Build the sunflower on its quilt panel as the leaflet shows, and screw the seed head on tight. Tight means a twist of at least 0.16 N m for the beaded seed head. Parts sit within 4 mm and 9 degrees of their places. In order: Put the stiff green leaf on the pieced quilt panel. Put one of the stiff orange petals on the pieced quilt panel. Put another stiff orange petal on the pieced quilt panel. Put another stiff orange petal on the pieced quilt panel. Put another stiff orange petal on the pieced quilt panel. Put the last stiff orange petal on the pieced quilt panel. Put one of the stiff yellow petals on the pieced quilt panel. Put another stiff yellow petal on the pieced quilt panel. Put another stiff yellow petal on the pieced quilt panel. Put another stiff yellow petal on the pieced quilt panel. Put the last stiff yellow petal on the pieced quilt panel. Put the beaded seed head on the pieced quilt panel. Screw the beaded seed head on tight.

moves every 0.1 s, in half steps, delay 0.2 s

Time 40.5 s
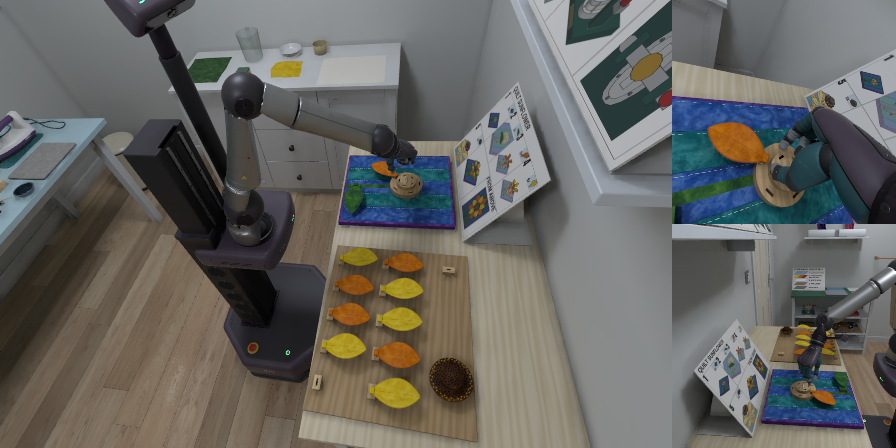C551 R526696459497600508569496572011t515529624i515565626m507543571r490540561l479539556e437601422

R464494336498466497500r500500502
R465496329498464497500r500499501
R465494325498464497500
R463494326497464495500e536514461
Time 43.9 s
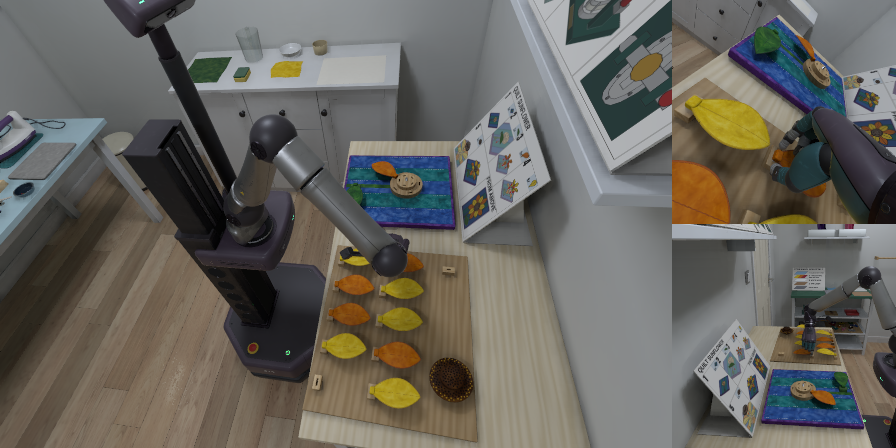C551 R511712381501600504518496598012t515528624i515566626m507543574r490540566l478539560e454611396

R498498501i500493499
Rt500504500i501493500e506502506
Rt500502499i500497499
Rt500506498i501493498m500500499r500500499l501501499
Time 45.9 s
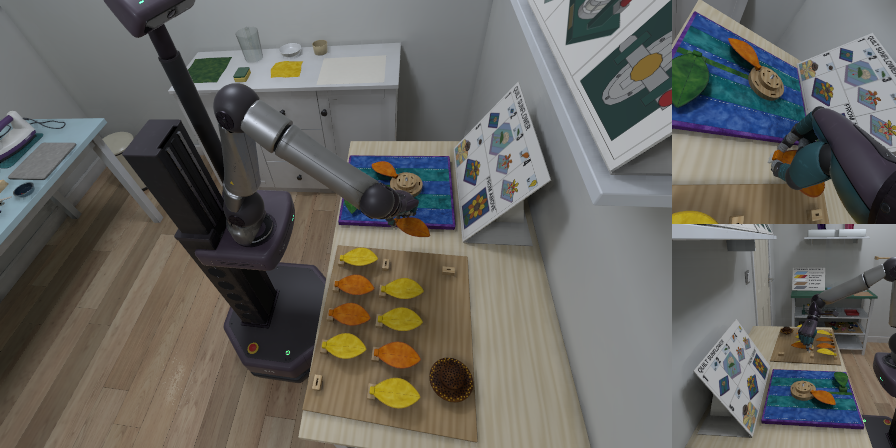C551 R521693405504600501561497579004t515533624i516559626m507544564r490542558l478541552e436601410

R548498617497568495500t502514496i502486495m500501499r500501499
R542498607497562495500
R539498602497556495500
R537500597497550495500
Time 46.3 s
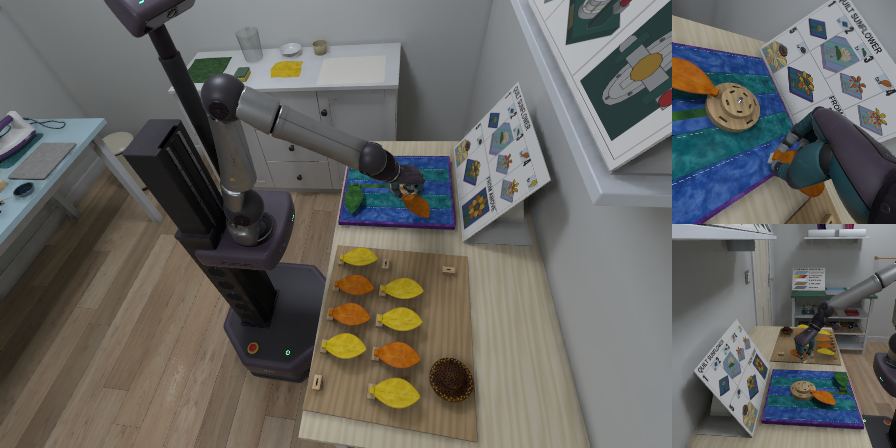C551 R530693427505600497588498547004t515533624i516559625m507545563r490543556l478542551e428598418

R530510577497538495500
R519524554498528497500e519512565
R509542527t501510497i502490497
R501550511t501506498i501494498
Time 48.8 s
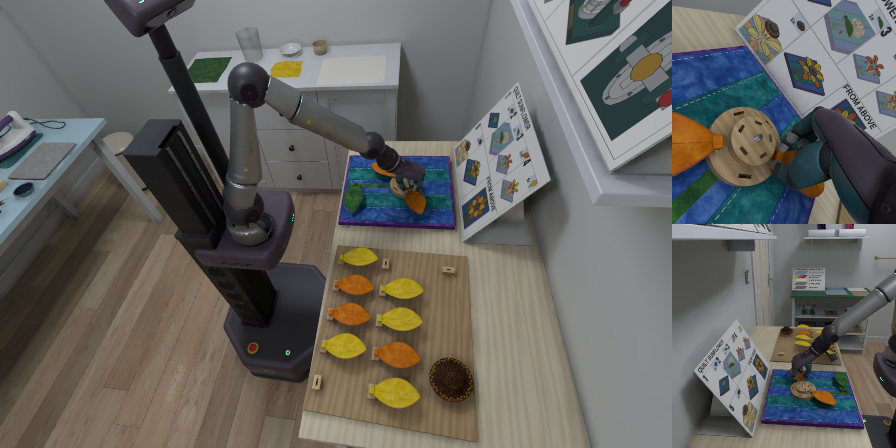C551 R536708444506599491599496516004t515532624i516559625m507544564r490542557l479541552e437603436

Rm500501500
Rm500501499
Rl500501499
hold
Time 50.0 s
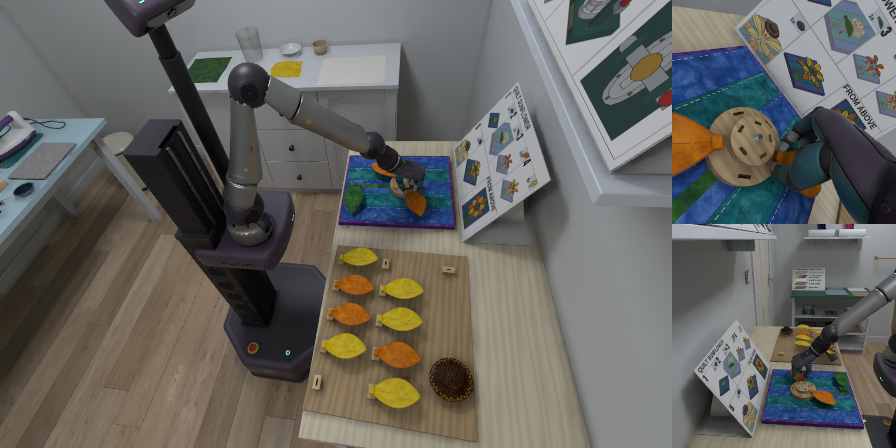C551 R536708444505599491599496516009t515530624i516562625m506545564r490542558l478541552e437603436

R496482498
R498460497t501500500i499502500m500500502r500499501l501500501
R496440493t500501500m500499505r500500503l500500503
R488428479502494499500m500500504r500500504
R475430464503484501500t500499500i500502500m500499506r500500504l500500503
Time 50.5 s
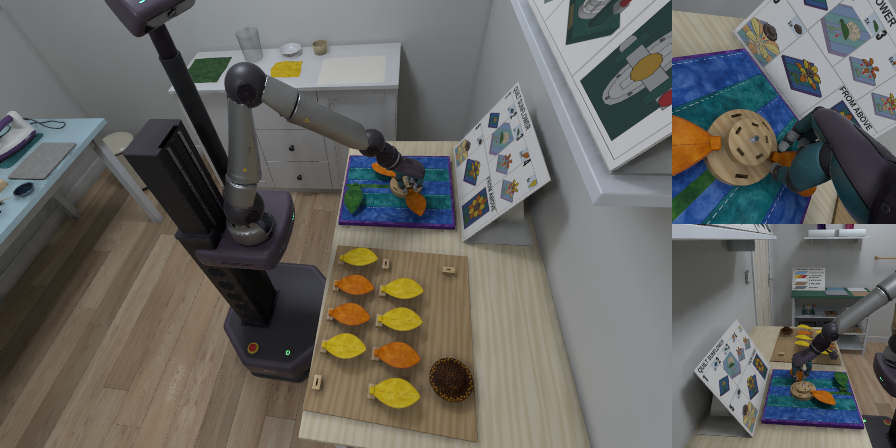C551 R536705444505599491599496516010t515529624i515563625m506545565r490542558l478541553e436602436

R455448436503474501500m500499505r500500503
R437468418503464501500l500500502
R425484405503458501500m500500502r500500502
R419492399503454501500m500501502l500500501
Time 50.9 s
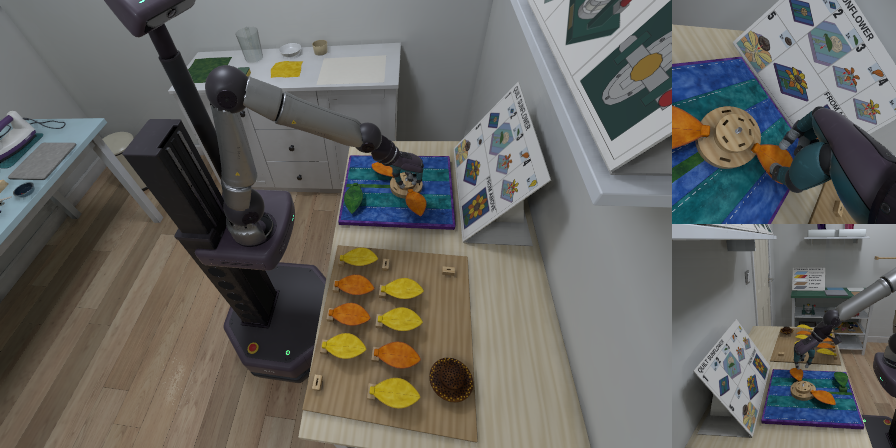C551 R532694437506600492597496525011t515528624i515566625m506543572r490542563l478541557e428599427

R416496396503452501500
R410496386504448500500m500500501r500499501l501499501
R401498375505444502500
R396498366505440502500r500499501
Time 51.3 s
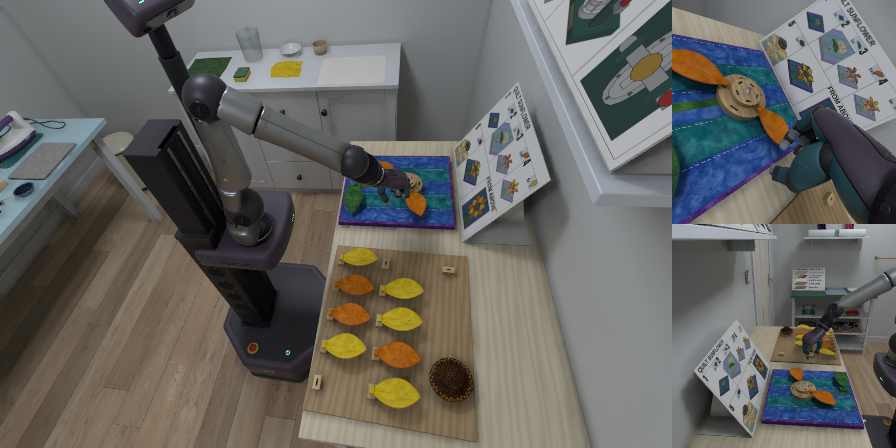C551 R518693420506600495587497549012t515528624i515566625m507544574r490542565l478541558e419597418

R393498365506436503500l500499501
R392498363505436504500
R390500363503436505500
R387502362501438506500e576514459
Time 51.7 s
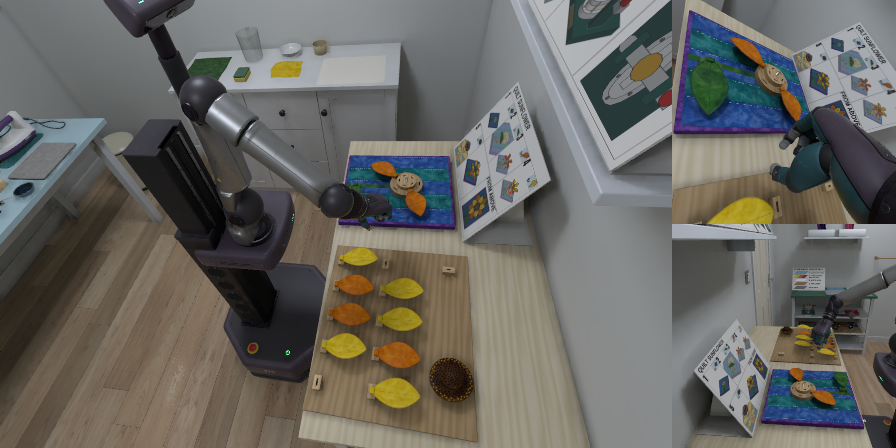C551 R501693399507600501566495575011t515528624i515566625m507543574r490540566l478539559e418597416

R390508363502440508500e581520449
R403520382502448508500
R424534407502458508500
R451548443501472506500
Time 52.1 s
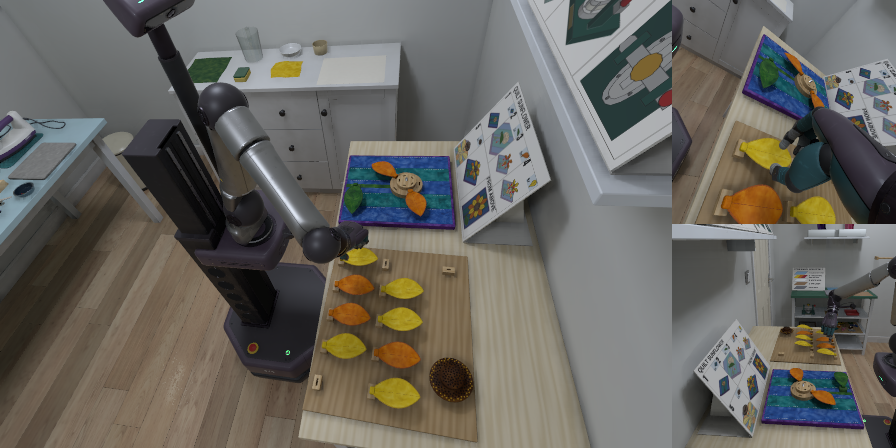C551 R484693376505600504536495593011t515528624i515566625m507543574r490540566l478539559e429599409

R474558471
R488550491
R494534497
R496518500
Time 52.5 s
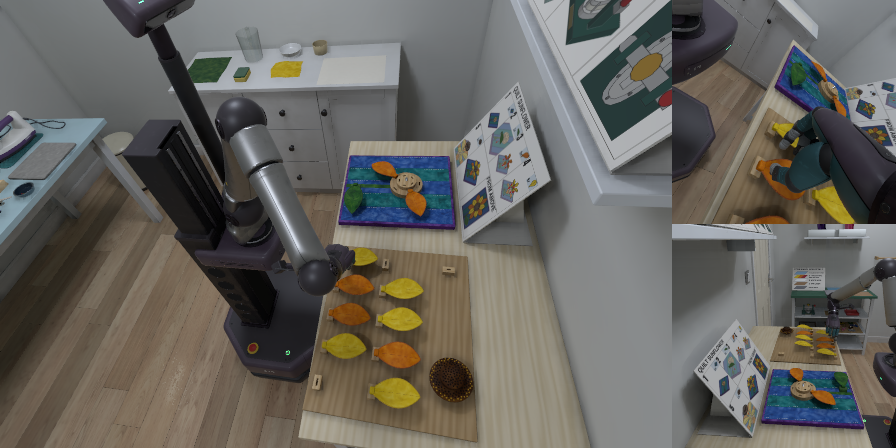C551 R476701367502600506521494598011t515528624i515566625m507543574r490540566l478539559e439603401

R497508499
hold
hold
hold
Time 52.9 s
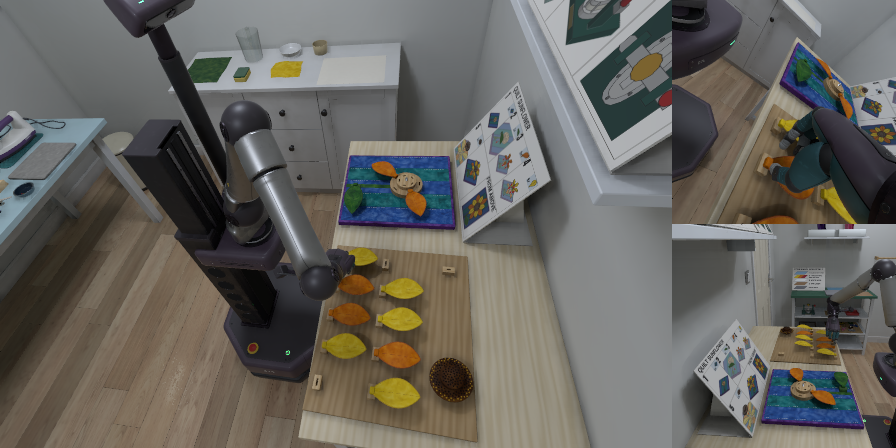C551 R476705367501600505521495598011t515528624i515566625m507543574r490540566l478539559e441604399

R499510498497498499500
R498524497497496499500
R499532498
R497532499
R498526501
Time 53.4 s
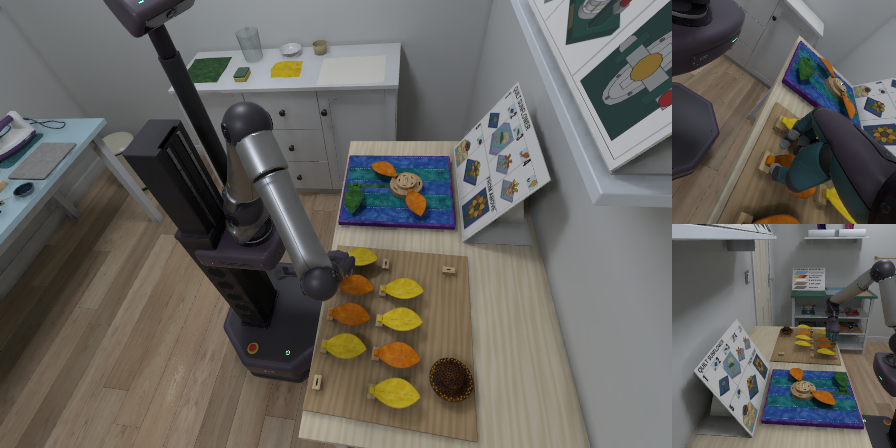C551 R476707366501600504520496598011t515528624i515566625m507543574r490540566l478539559e442604399

R497518502
hold
hold
hold
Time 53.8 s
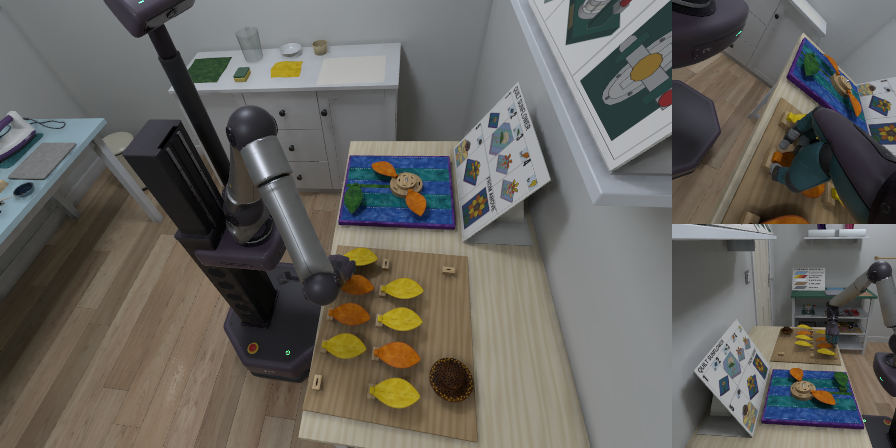C551 R475711366501600504519496598011t515528624i515566625m507543574r490540566l478539559e444606397

hold
R500500500500498500500
R502502499t500504500i500496500
hold
Rt500504500i500496500
Rt500504500i501496500
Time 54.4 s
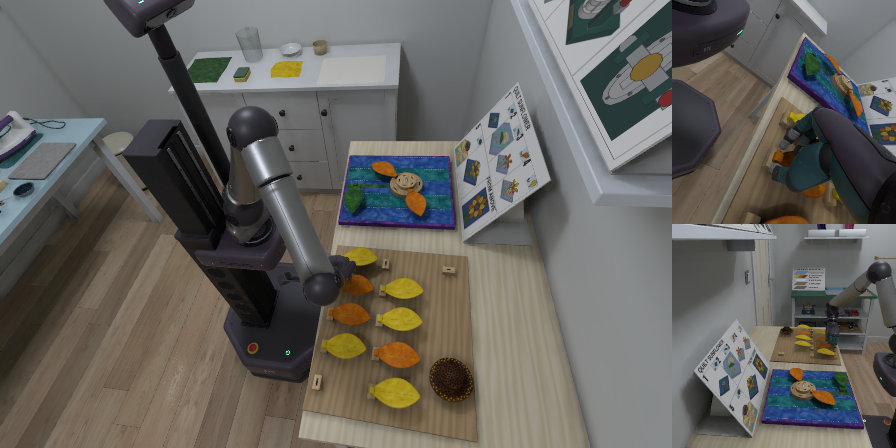C551 R476712366501600504519496598010t515529624i515565625m507543574r490540566l478539559e444606397

Rt499499500i500496500
Ri500496500
Rt500505499i500496499
Rt501511497i502491497m500500497r500500497l501501498
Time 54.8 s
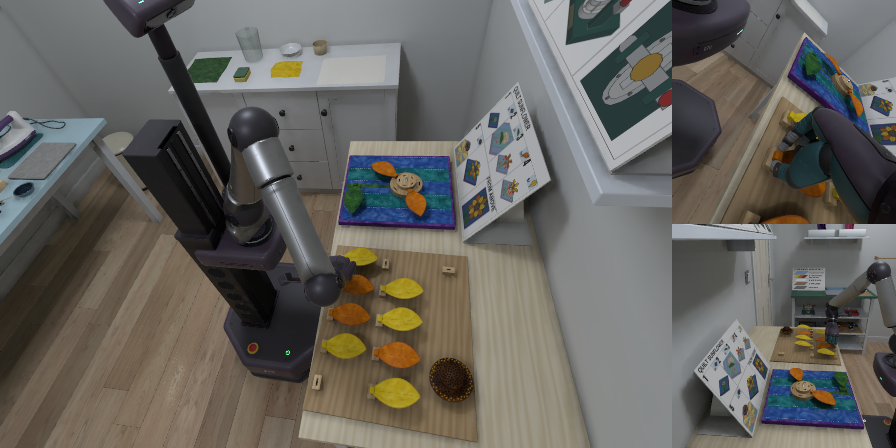C551 R476712366501600504518496598005t515532625i516561626m507543574r490540566l478539559e445606397

Rt501516496i502487495
R497494499t501514496m500500497r500500497l501501497
R497486499t501515495i502487495m500500497r500500497
R497466499m500500497r500500497l500500498
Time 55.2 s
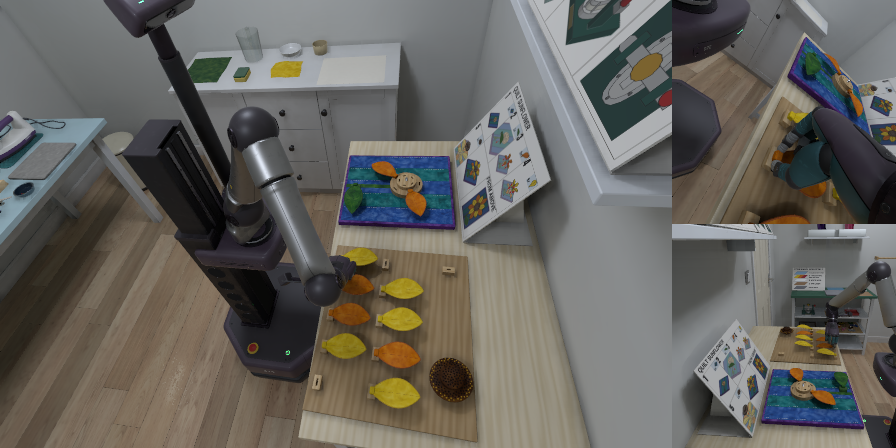C551 R476712366501600504518496598003t515533624i516559625m507543571r490540563l479540557e445606397

R497446499m500500497r500500497l500500498
R500428504500504500500
R504418511500510500500t501514496m500500497r500501497l500501498
R517426534500528500500
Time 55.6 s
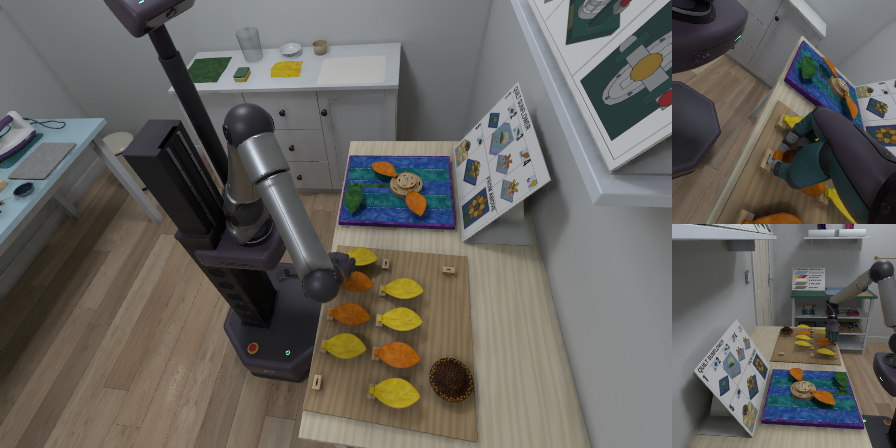C551 R476706366501600504519496598003t515533624i516559625m507544568r490540560l479540555e442605398

R530442557499548498500m500500497r500501498l500501498
R545464583499570498500
R553480601499584498500m500501498r499501498l500501498
R560490613498594497500
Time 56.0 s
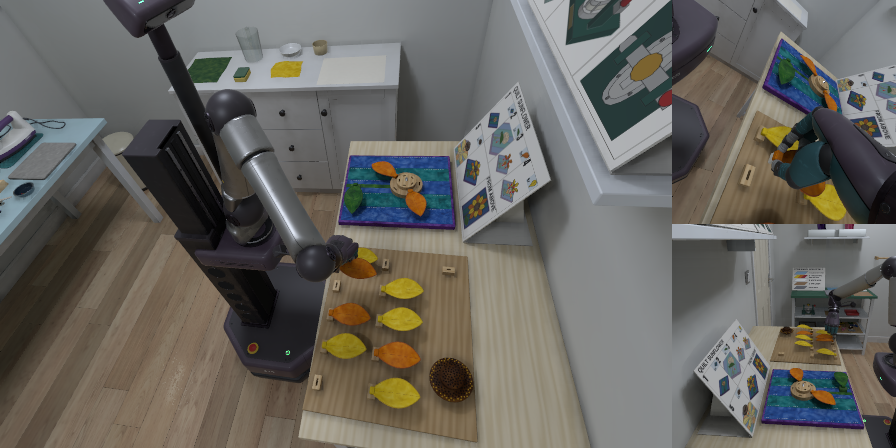C551 R479695372502600503536497593003t515533624i516559625m507544565r490541557l478541552e433600405

R560496618498596497500
R559496616498594497500
R556496611498590497500
R552496595497580495500
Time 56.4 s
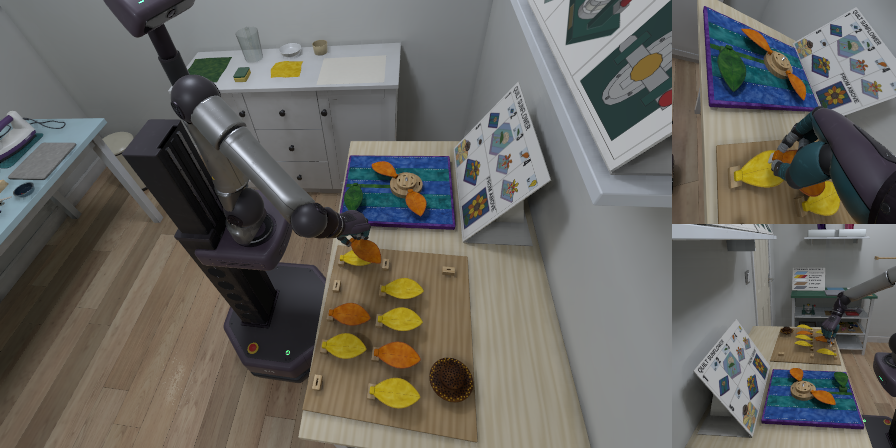C551 R489693390503600500578498563004t515533624i516559625m507545563r490542556l478542551e413597416

R543496577497566495500
R537496562497554495500
R533498557498548497500
R532498556498544497500
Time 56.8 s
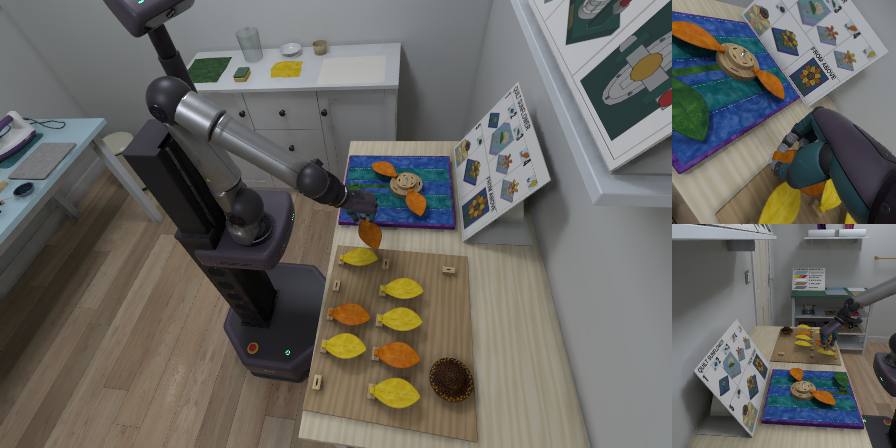C551 R498693406503600497597498523004t515533624i516559625m507545563r490542556l478542551e398598420

R531500554499544498500
R531500551499542498500
R531500551499542498500
R531500551499542498500
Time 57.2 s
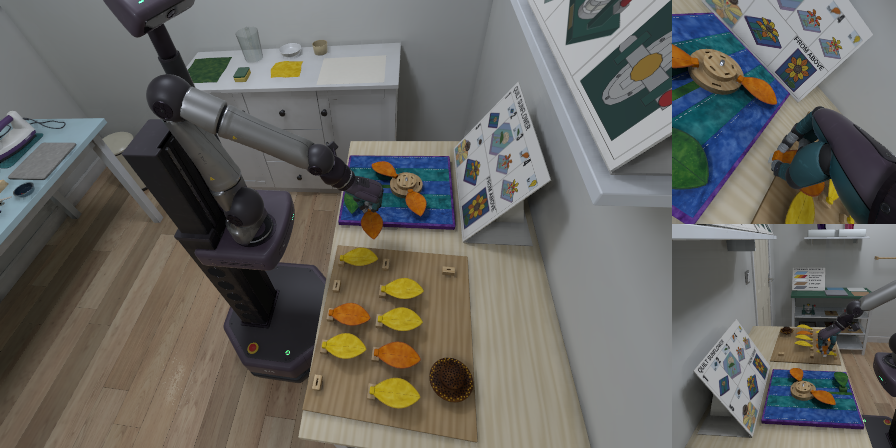C551 R503693415503600495600497497004t515533624i516559625m507545563r490542556l478542551e397598422

R530500552500546500500
R532498556499550498500
R535496558499552498500
R540494562498556497500
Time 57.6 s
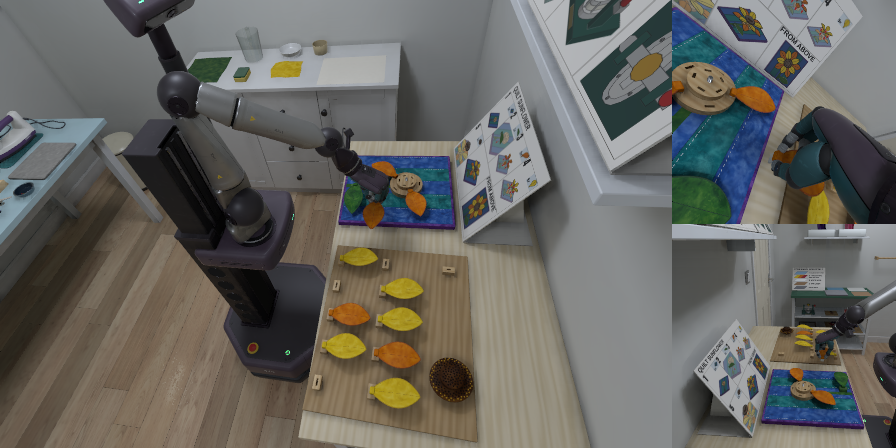C551 R508693424500600493596498473004t515533624i516559625m507545563r490542556l478542551e403597423

R548494572498564497500
R554496582498574497500
R555500588497576499500
R552506588497576502500e688574527
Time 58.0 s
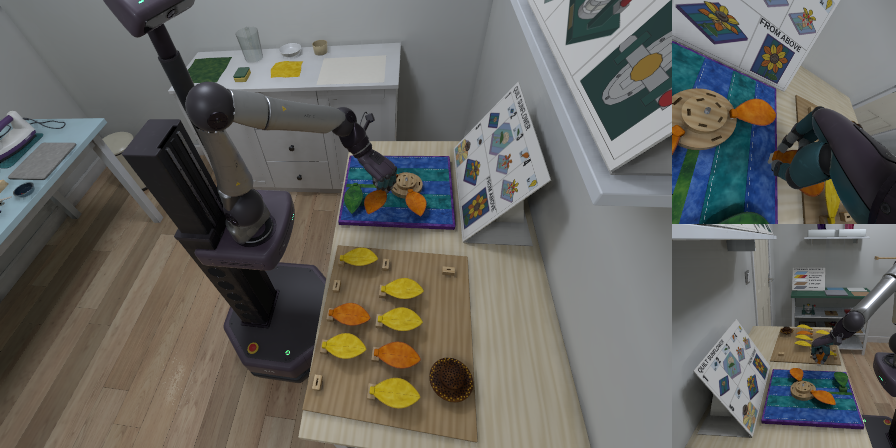C551 R515692435499600493582497443004t515533624i516559625m507545563r490542556l478542551e423598409

R541518571497562502500e648568542
R525532548497542502500
R510544522498522501500
R503552505500510500500
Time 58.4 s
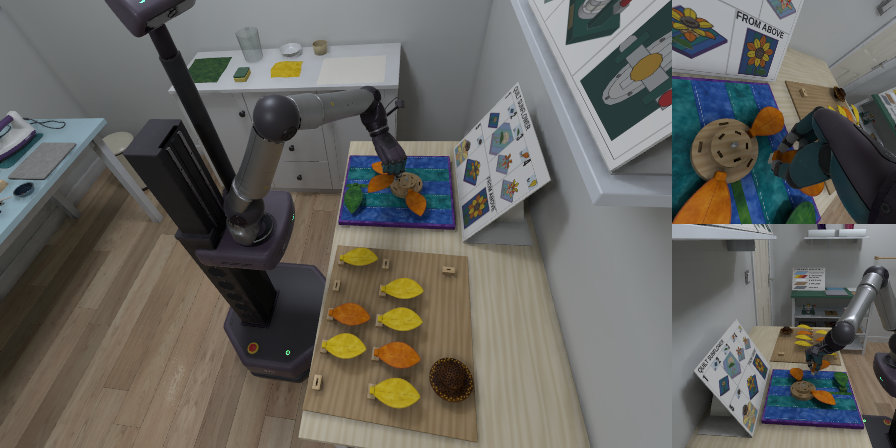C551 R523694448495600493553496415004t515533624i516559625m507545563r490542556l478542551e454608410

R501548497
R499536498t503515495m500500499r500501500
R499518498
hold
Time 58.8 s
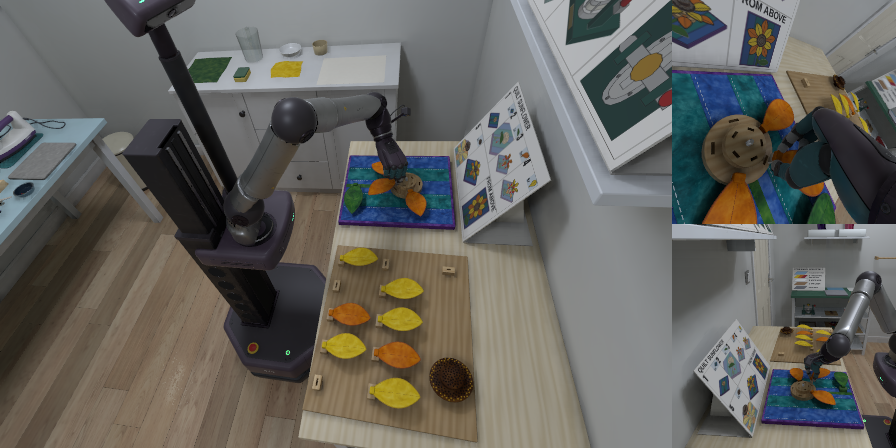C551 R525702450495600493547496412004t515533624i516559625m507545563r490542556l478542551e463613413

hold
hold
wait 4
Rt500514495
R495500496498500504500
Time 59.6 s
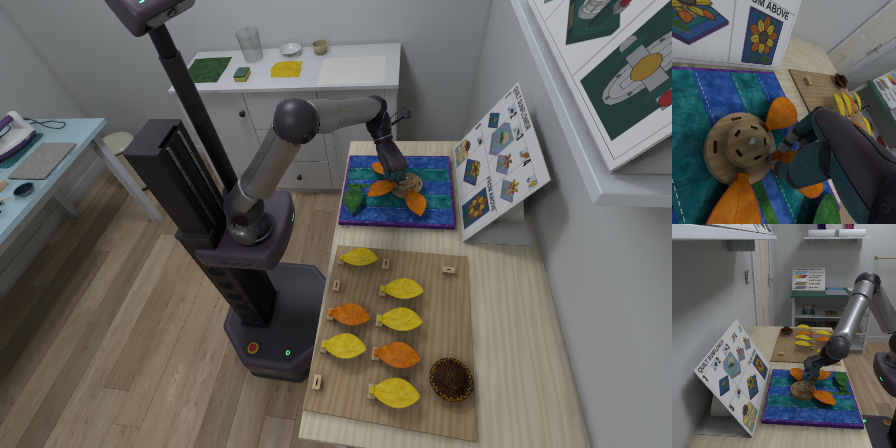C551 R525704450495600493547496412003t516533624i516559625m507545563r490543556l478542551e464614414

R495502496497500506500
R497506495
R498508497
R498510497
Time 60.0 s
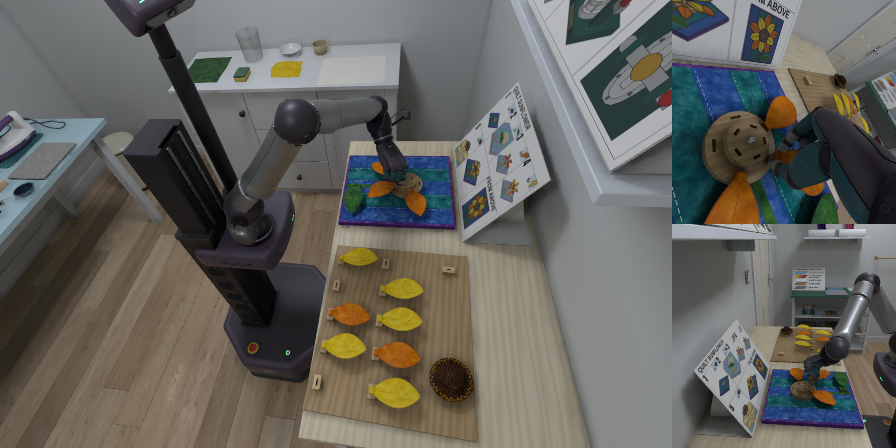C551 R524704450493599492547496412003t514533624i516559625m507545563r490543556l478542551e464614414

R497512499
R497514499
R497514499
R498514497
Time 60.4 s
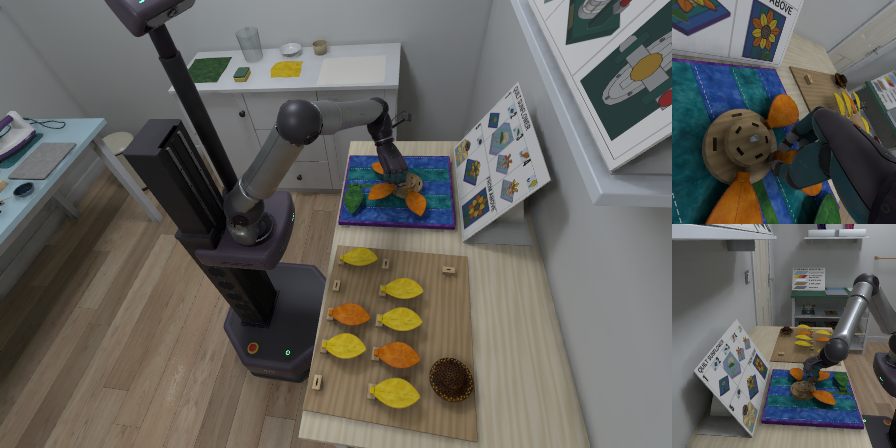C551 R524706450492599491547496412003t514533624i516559625m507545563r490543556l478542551e465615414

R498514497
R497512499
R497508499
hold
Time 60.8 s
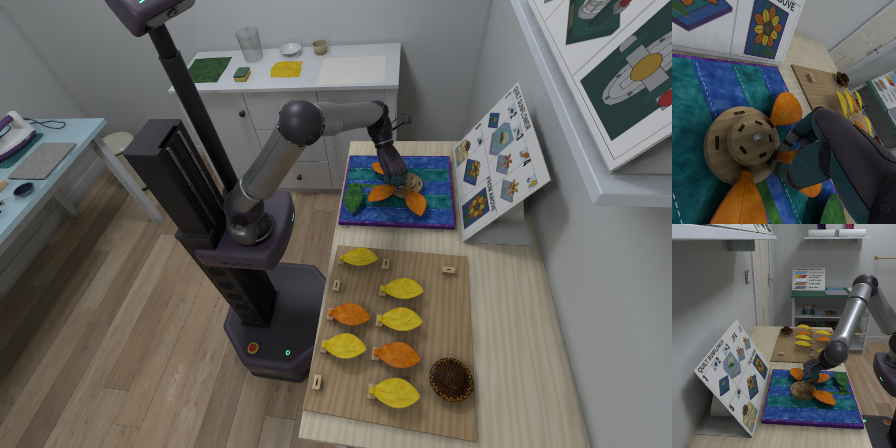C551 R524708449492599491547496412003t515533624i516559625m507545563r490543556l478542551e466616414

R499498498
hold
hold
hold
